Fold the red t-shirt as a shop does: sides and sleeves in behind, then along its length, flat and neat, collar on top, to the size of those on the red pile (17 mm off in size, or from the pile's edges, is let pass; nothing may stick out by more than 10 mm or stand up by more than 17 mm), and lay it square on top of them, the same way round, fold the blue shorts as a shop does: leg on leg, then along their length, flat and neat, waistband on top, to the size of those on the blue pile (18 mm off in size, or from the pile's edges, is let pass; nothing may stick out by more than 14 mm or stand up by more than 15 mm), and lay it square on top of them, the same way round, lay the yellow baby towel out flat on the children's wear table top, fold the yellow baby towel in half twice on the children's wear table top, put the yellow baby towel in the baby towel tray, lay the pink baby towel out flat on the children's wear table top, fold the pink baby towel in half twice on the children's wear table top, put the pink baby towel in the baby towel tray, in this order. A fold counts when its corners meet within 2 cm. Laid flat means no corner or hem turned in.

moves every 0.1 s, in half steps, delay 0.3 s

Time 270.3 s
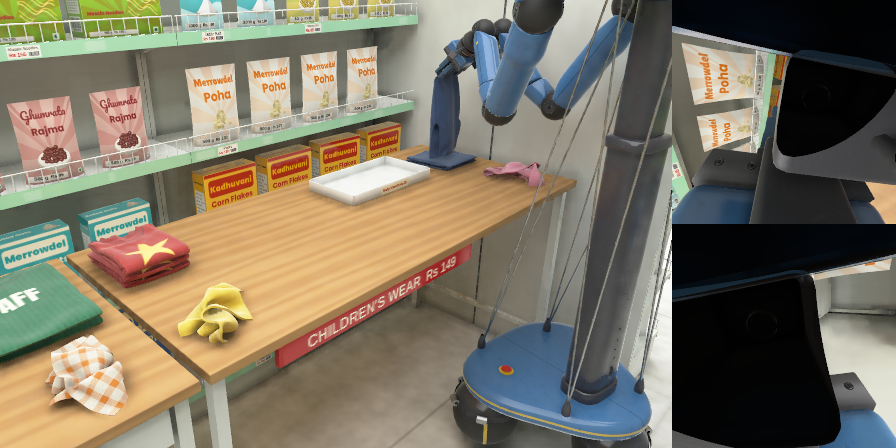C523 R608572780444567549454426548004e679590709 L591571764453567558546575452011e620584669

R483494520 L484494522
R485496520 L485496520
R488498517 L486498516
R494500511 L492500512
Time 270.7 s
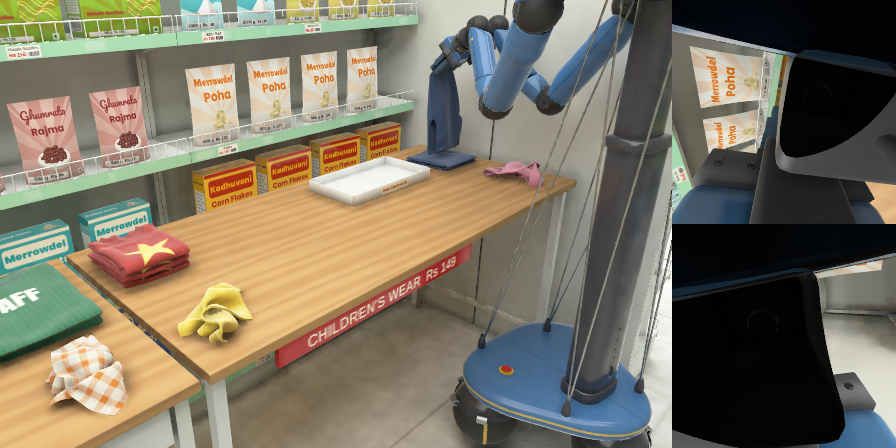C523 R604570786444566549454425548004e676587713 L587569769452566558546575452011e618581672

R498502506 L498500506
R499506502 L500504500498500499500
R502512501498500499500 L500512500
R503518499497500497500 L500518500499500497500
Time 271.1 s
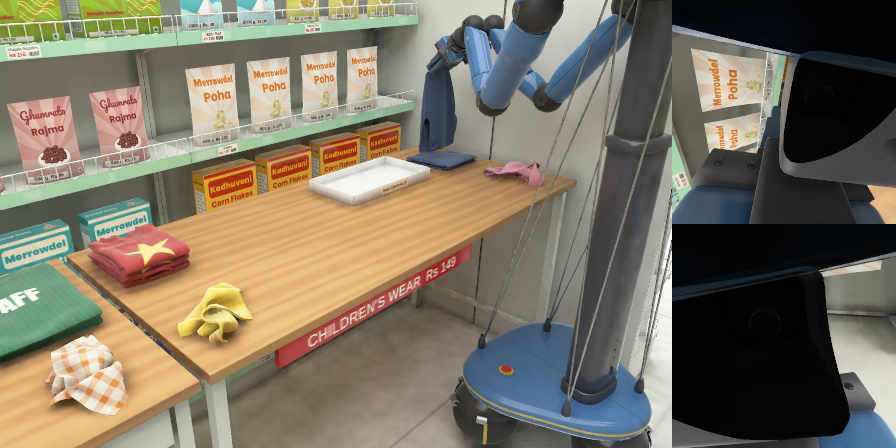C523 R602571788444566549454425548004e675585714 L585569772453566558546575452011e617579674

R501520498497500497500 L503520499497500497500
R501518496 L503520497
R506516496499500497500 L504518495499500497500
R510514489 L510516489499500497500
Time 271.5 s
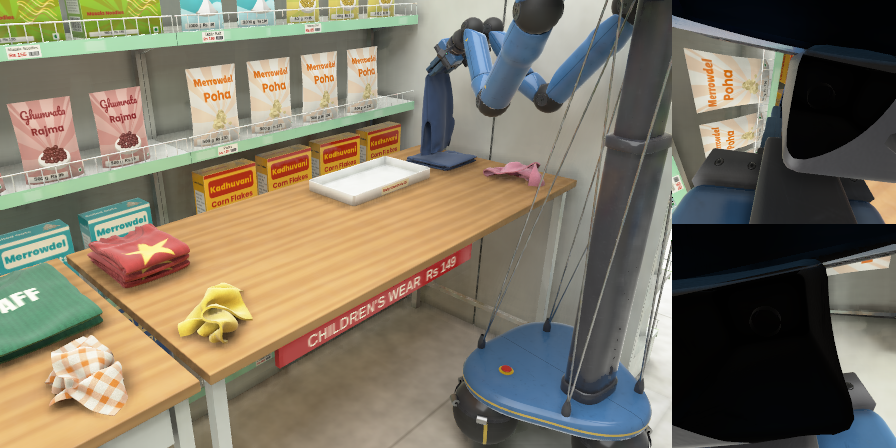C523 R602575788445568548452427549004e675586714 L585574772454568557547573451011e617580674

R516514484498502499500 L514514484
R519516481496502499500 L517514480498500499500
R520516479497500497500 L520514479
R520514479 L520514479499498497500
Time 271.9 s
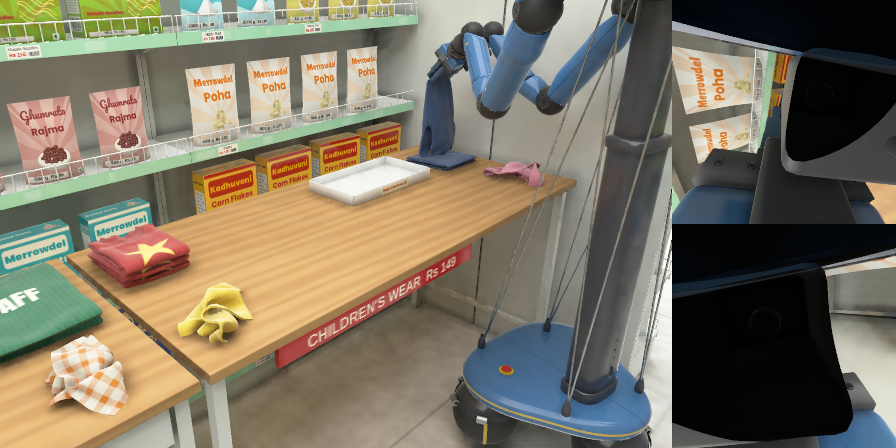C523 R604578786446569548452428550004e677588711 L587577770455569556548572450011e618582671

R519516481 L519516481497498497500
R517518480499500497500 L517518480
R516518482497500497500 L516518482498500499500
R516520482 L516520482
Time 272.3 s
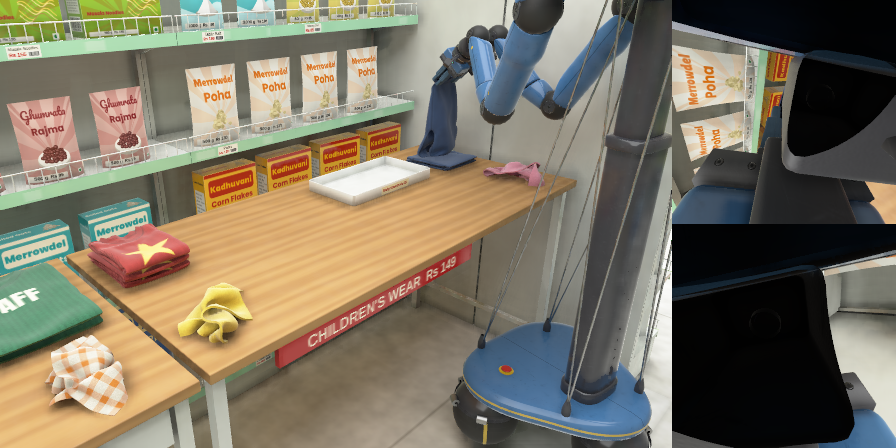C523 R609582782447570547451429551004e681591707 L592581765455571555550571449011e620585668

R516522482498500499500 L517522480499500497500
R517522480498500499500 L517522480
R516520482499500497500 L515520482498500499500
R515518482499500497500 L515520482498500499500
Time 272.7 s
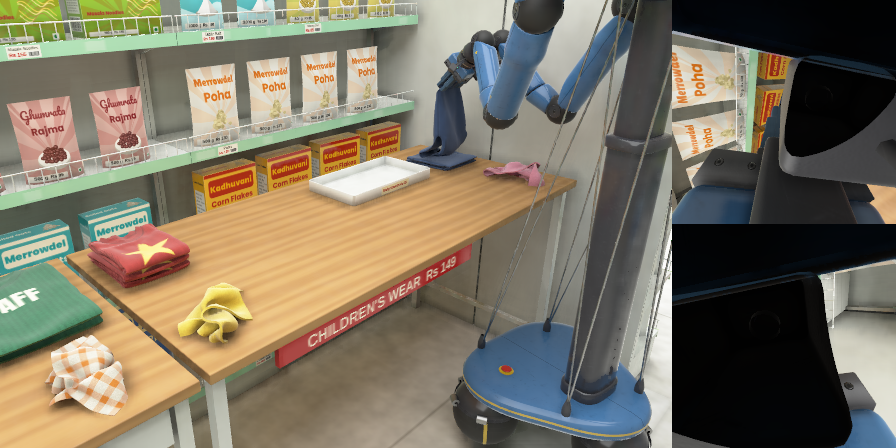C523 R613587777448572546450431552004e684594703 L596586761456572554551569448011e621588663

R513518481497500497500 L515520482499500497500
R512516483 L514516484
R512512483 L514512484498500499500
R512510483498500499500 L511508485496500499500
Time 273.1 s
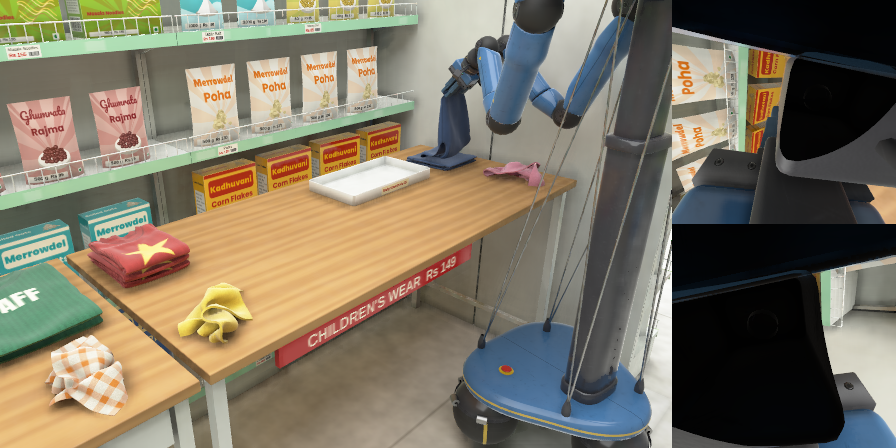C523 R616591774449573545449432553004e688597699 L599590757457573553551568448011e622591659

R512506483 L511506485
R511504485 L511504485
R511502487 L509502486
R510500489 L508500488502500501500
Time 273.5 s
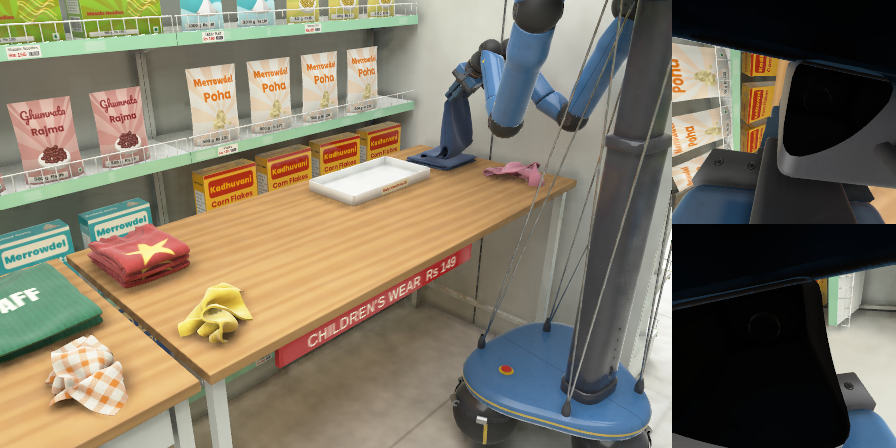C523 R618594770449574544449433554004e691598696 L601592754458574552552567447011e623592656

R510500489 L510500489
R508500488502500501500 L508500488
R508500490 L508500490501500503500
R508500490 L508500490
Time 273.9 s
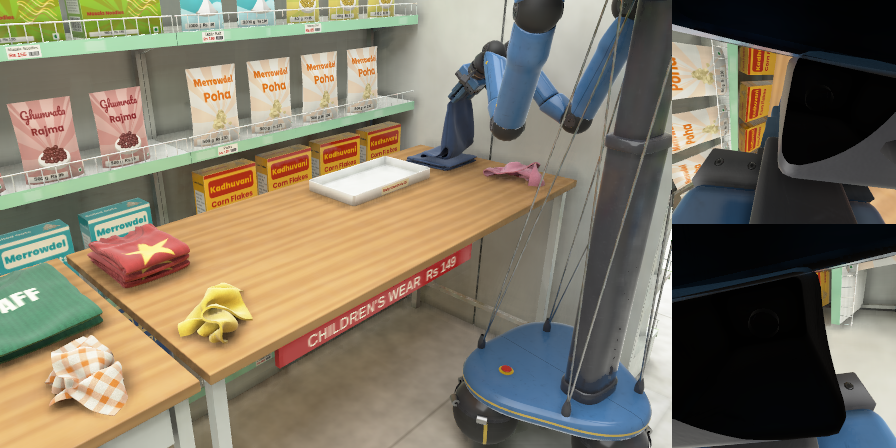C523 R621594767449574544449433554004e693599694 L604593751458574553552567447011e624594654

R508502490499500502500 L506500489
R506500489 L506500489
R506498489502500501500 L507500492502500501500
R505500491 L507500492
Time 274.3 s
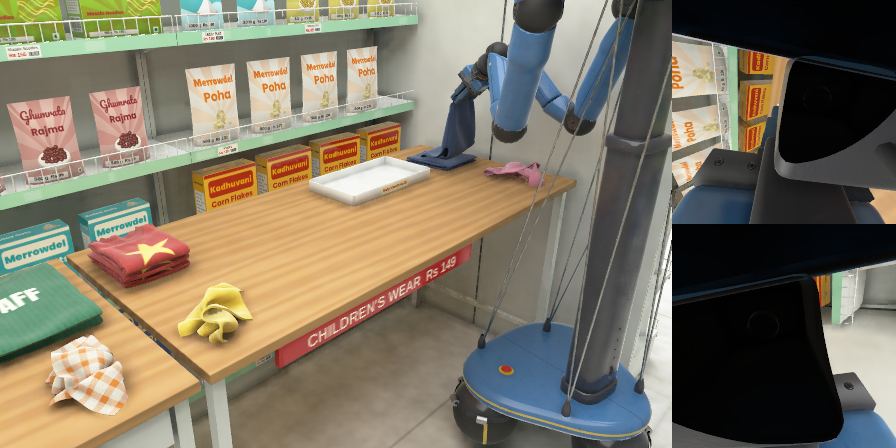C523 R623594765448573545449432553004e695600691 L605593749457573553551568447011e625595651

R507500492 L505498491
R506498494 L504498493
R504500495 L504500493
R501500496
